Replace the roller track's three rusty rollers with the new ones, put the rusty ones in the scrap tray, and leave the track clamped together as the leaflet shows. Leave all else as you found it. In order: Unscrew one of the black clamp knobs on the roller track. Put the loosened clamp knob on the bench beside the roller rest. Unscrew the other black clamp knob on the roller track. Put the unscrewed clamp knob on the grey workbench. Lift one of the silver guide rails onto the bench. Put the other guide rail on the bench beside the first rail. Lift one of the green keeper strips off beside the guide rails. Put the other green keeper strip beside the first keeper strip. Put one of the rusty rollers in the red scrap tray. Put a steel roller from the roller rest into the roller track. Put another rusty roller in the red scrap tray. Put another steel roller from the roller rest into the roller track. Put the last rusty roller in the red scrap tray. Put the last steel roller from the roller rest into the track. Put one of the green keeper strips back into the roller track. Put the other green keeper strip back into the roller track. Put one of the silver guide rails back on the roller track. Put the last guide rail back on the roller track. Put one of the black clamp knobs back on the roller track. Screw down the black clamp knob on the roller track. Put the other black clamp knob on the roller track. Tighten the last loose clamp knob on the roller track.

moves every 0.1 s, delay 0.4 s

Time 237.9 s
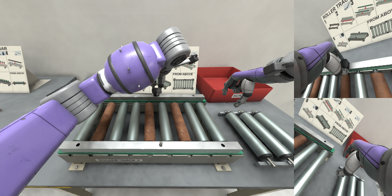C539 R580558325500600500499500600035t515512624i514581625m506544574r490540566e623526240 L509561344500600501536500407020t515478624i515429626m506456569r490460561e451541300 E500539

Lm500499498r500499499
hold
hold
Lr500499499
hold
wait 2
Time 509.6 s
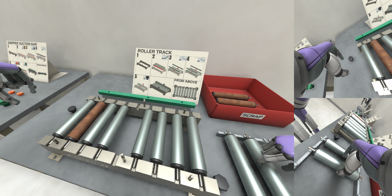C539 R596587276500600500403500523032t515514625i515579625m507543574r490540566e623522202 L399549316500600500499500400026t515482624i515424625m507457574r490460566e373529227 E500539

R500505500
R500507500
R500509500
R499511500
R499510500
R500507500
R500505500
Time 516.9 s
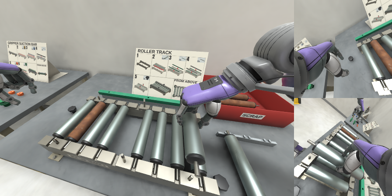C539 R529558295500600500403500523021t520520625i520568626m507545563r490543556e615539261 L399549316500600500499500400026t515482624i515424625m507457574r490460566e373530227 E500539

R466499508
R466499508e473496523
R466499509
R466499509
R467499509
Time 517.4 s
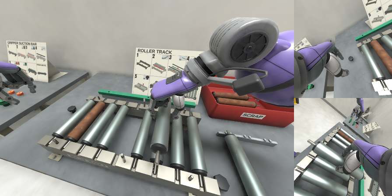C539 R510557300500600500403500523021t520520625i520568626m507545563r490543556e601539278 L399549316500600500499500400026t515482624i515424625m507457574r490460566e373529227 E500539

R467502509
R470510508
R474517506
R484522504
R493524502
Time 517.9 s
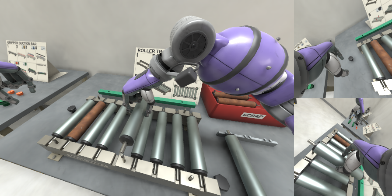C539 R489551305500600500402500522021t521520625i520568626m507545563r490543556e582531291 L396543315500600500500500400026t515482624i515424625m507457574r490460566e371524226 E500539

R499521500e503510498
R501516499
R500511499
R500507500
hold
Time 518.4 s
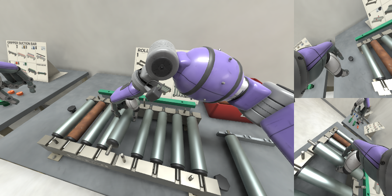C539 R479562308500600500402500522021t521520625i520568626m507545563r490543556e573536295 L396543315500600500500500400026t515482624i515424625m507457574r490460566e371524226 E500539

hold
R500499500
hold
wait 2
R500500501
R500501502501499500500
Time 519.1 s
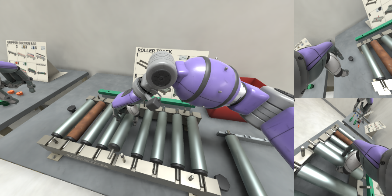C539 R479567308500600500402500522021t521520625i520568626m507545563r490543556e574539294 L396542315500600500500500400026t515482624i515424625m507457574r490460566e371523226 E500539

R500502502502498500500
R501502502502498499500
R501501501
R500500501
hold
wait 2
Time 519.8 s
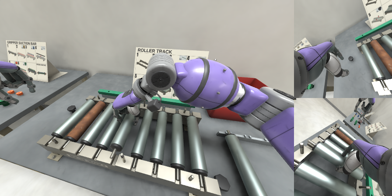C539 R480568309501600503402500520021t521520625i520568626m507545563r490543556e574539294 L396542315500600500500500400026t515482624i515424625m507457574r490460566e371523226 E500539

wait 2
R500500500
R501501500
R501502500
R500503499
R500503499
R500503500
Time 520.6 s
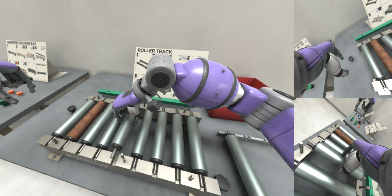C539 R480568309501600503402500520021t521520625i520568626m507545563r490543556e574539294 L396542315500600500500500400026t515482624i515424625m507457574r490460566e371523226 E500539

R500503500
R500502500
R500502500
R500503500
R500503500
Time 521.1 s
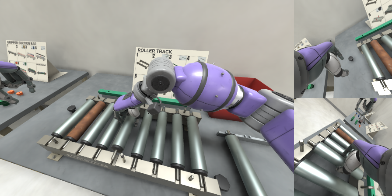C539 R480570309501600502402500520021t521520625i520568626m507545563r490543556e574540293 L396542315500600500500500400026t515482624i515424625m507457574r490460566e371523226 E500539

R500503500
R500503499
R500503499
R500502500
R500502500
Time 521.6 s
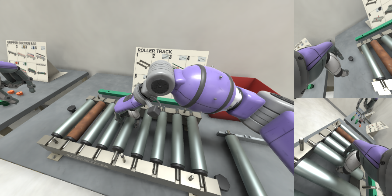C539 R480572309501600503402500520021t521520625i520568626m507545563r490543556e574542293 L396542315500600500500500400026t515482624i515424625m507457574r490460566e371523226 E500539

R500503500
R500503500
R500499500
hold
hold
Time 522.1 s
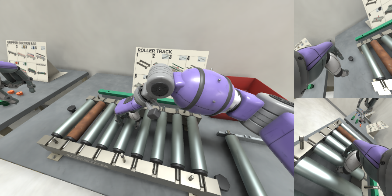C539 R480574309501600503402500520021t521520625i520568626m507545563r490543556e575543293 L396542315500600500500500400026t515482624i515424625m507457574r490460566e371523226 E500539

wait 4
Rt502530490i499472489
R500500500
hold
R500499500i505474491
hold
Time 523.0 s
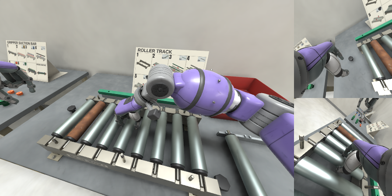C539 R480575309501600503402500520021t521520625i520568626m507545563r490543556e575543293 L396542315500600500500500400026t515482624i515424625m507457574r490460566e371523226 E500539

hold
hold
hold
Rt502530491i502473491
R499500500t502524493i502478493
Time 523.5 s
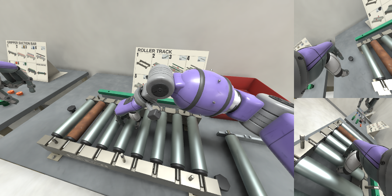C539 R480575309501600502402500519021t519521624i517568626m507545563r490543556e575543292 L396542315500600500500500400026t515482624i515424625m507457574r490460566e371523226 E500539

R499500501501500500500t501509498i501491498
Rt501500500i501500500
Rt501499500i501501500
R500499500t500499500i500502500
Rt501499500i501503500
Rt500497500i500504500
hold
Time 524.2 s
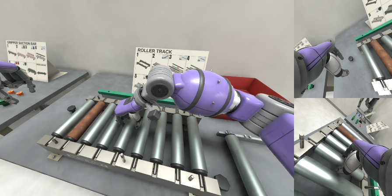C539 R480575309501600503402500519024t519518624i516569626m507545563r490543556e575543293 L396542315500600500500500400026t515482624i515424625m507457574r490460566e371523226 E500539

Ri500503500m500500501
Rt499501500m500499502r500499501
Ri500503500
hold
Rr500500501
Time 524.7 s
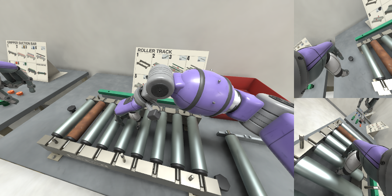C539 R480575309501600503402500519029t519515624i517573626m507545563r490543556e575543293 L396542315500600500500500400026t515482624i515424625m507457574r490460566e371523226 E500539

hold
hold
R500499500499500500500i500503500
R500497499
R500493499499501500500
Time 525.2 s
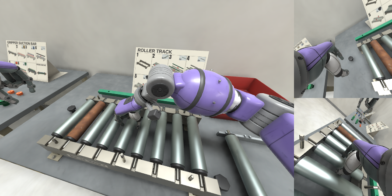C539 R480575309501600503402500519028t519516624i517574626m507544565r490543557e575543293 L396542315500600500500500400026t515482624i515424625m507457574r490460566e371523226 E500539

R500490499498501500500t499501500i499499500m500500503r500499502
R500485499t498501500m500499506r500499505
R500482500499501500500t497502500m500500506r500498506
R496478500i499499500m500500506r500499505
R491476500500501500500r500499504
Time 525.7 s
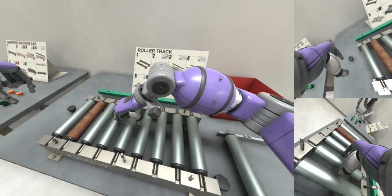C539 R480572309500600502402500520030t519516624i517577626m507544565r490543558e575542293 L396542315500600500500500400026t515482624i515424625m507457574r490460566e371523226 E500539

R485479501500501500500
R479483503
R476488505m499500501
R474493506
R473497506
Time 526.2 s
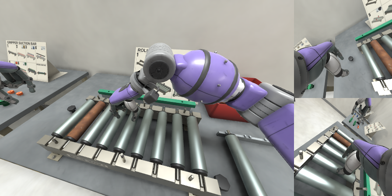C539 R477561308500600501402500522027t516518624i515575626m507544573r490540565e572537295 L396542315500600500500500400026t515482624i515424625m507457574r490460566e371523226 E500539

R473499506e475494504
R472500506
R473500506
R474501506
R474500507
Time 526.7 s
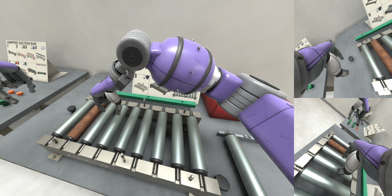C539 R463557311501600500402501522027t516518624i515575626m506544574r490540566e558533299 L396542315500600500500500400026t515482624i515424625m507457574r490460566e371523226 E500539

R473500507
R474501506e476495499
R475506505e479493499
R478512505e483492498
R484515504e489494498
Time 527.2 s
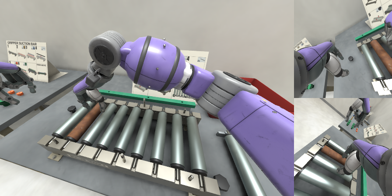C539 R449557315501600500402501522027t516518624i515575626m506544574r490540566e544531300 L396543315500600500500500400026t515482624i515424625m507457574r490460566e371524226 E500539

R489516503e494495499
R495516501e498498500
R498513501e501499500
R499509500
R500507500e502497500
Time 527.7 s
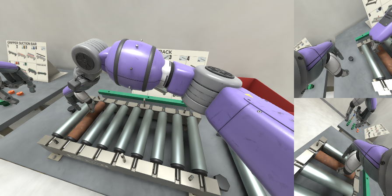C539 R437563317501600500402501522027t516518624i515575626m506544574r490540566e533527299 L396543315500600500500500400026t515482624i515424625m507457574r490460566e371524226 E500539

hold
hold
hold
hold
hold
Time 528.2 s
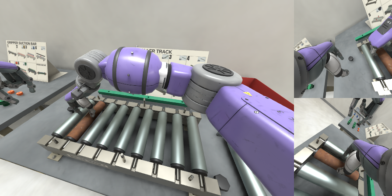C539 R436568318500600501402500522027t516518624i515575626m506544574r490540566e532526299 L396542315500600500500500400026t515482624i515424625m507457574r490460566e371523226 E500539

R500501500
R500503500
R500504500
R500505499
R500505499
R500504500
R500504501
R500505500
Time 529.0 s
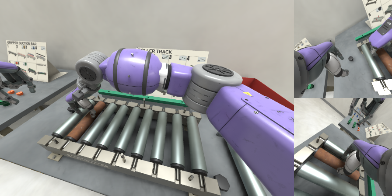C539 R436569318500600500402500522027t516518624i515575626m506544574r490540566e532526299 L396543315500600500500500400026t515482624i515424625m507457574r490460566e371524226 E500539

R500505500
R500504500
R500504500
R500504500
R500504500
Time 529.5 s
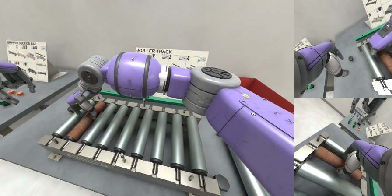C539 R436572318500600500402500522027t516518624i515575626m506544574r490540566e533528299 L396543315500600500500500400026t515482624i515424625m507457574r490460566e371524226 E500539

R500504500
R500504500
hold
hold
hold
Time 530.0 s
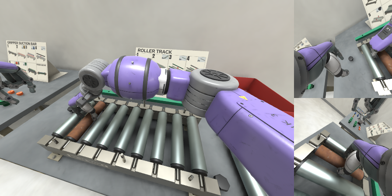C539 R436574318500600500402500522027t516518624i515575626m506544574r490540566e533529299 L396543315500600500500500400026t515482624i515424625m507457574r490460566e371524226 E500539

Rt500505500i500494500
hold
Rt499500500i500494500
Rt500501499i500497499
Rt500512498i501487497m500500499r500500499
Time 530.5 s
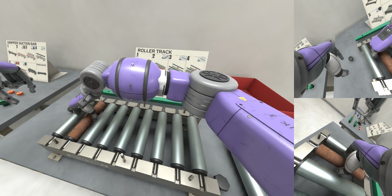C539 R436575318500600500402500522026t516518624i515575626m506544574r490540566e533530299 L396543315500600500500500400026t515482624i515424625m507457574r490460566e371524226 E500539

Rt502524494i503478493m501500497r500500497
Rt503530491i504472490
Rm500500497r500500497
Rt502529491i503472490m500500497r500500497
Rm500500497
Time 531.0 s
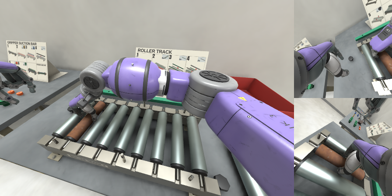C539 R436575318500600500402500522022t515520624i515570625m506544574r490540565e533530299 L396543315500600500500500400026t515482624i515424625m507457574r490460566e371524226 E500539

Rm500500497r500500497
hold
Rm500500497r500501497
hold
hold
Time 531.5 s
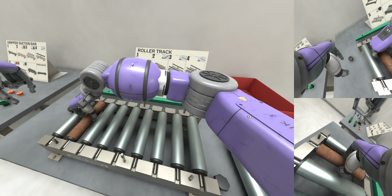C539 R436575318500600500402500522020t515522624i514569625m507544568r490540560e533530299 L396543315500600500500500400026t515482624i515424625m507457574r490460566e371524226 E500539

R500498500m500500497r500501498
R500496500
R500492500
R500489499
R500486500
R500483500
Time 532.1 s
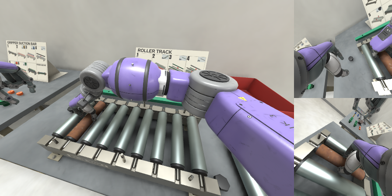C539 R436575318500600500402500522020t515522624i514569625m507544564r490542557e533530299 L396543315500600500500500400026t515482624i515424625m507457574r490460566e371524226 E500539

R500482500e500488500
R500483500e500484500
R500486500e500484499
R500489500e500487499
R499491500
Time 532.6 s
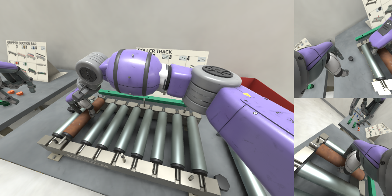C539 R436568317500600500402500522020t515522624i514569625m507544563r490542556e533527299 L396543315500600500500500400026t515482624i515424625m507457574r490460566e371524226 E500539

R500495500
R500495500
hold
hold
hold
